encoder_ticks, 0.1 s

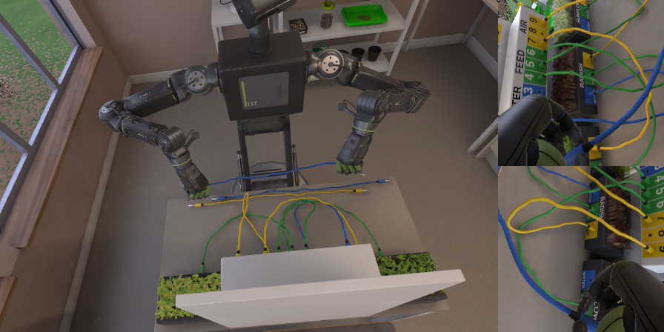R joints 43 77 -40 138 67 -73 -7, 375 -281 209, 20 -38 -90, 57 80 -20, 2, tips 17 34 106, 19 57 109, 6 45 62, -10 43 56, -22 42 51. L joints 37 65 -19 139 71 -87 -9, 378 249 261, 28 29 -92, -54 84 11, 1, tips 18 -35 106, 19 -57 108, 6 -45 63, -10 -43 56, -22 -42 51. Torso joints 460. Base. Camera 829 -44 1035, -56 -4 -83, 7 99 -10
2540,2926,1588,3613,2809,1217,1966,2,17,34,106,19,57,109,6,45,62,-10,43,56,-22,42,51,2472,2786,1829,3631,2861,1061,1944,1,18,-35,106,19,-57,108,6,-45,63,-10,-43,56,-22,-42,51,460,0,0,2048

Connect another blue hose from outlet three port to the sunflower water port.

2521,2919,1588,3557,2844,1317,1837,0,18,52,96,22,39,96,6,45,62,-11,43,56,-21,41,51,2495,2725,1813,3591,2866,1108,1869,0,20,-51,97,22,-40,97,6,-45,63,-10,-43,56,-21,-42,51,460,0,0,2048
